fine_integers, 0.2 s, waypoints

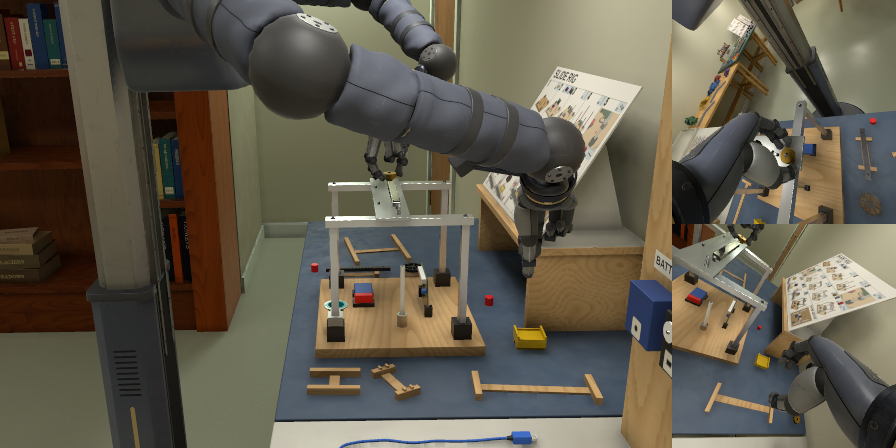R 529 -262 1034, 4 13 -99, 31 94 14, 44, tips 15 18 124, 24 76 125, 6 76 125, -10 40 66, -21 39 60. L 368 107 1075, 0 0 -100, 85 53 0, 31, tips 14 -23 125, 24 -70 126, 6 -69 125, -10 -41 62, -22 -39 55. Base. Camera 251 -1112 1362, 1 95 -30, 100 -2 -2
52906,-26167,103378,4916,30736,2140,4357,1504,1754,12430,2359,7617,12526,634,7605,12528,-978,4019,6604,-2138,3899,5985,36778,10743,107537,15254,27454,-6,3113,1447,-2346,12456,2406,-6982,12575,585,-6937,12495,-975,-4071,6173,-2164,-3884,5540,0,0,0

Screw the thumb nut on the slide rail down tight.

52897,-26143,103339,5122,30674,2082,4392,1471,1738,12429,2363,7611,12529,635,7623,12487,-979,4020,6613,-2117,3901,5993,36778,10743,107737,15030,27583,-21,3178,1462,-2398,12460,2404,-7028,12573,582,-6918,12491,-983,-4040,6384,-2175,-3903,5658,-34,1,0
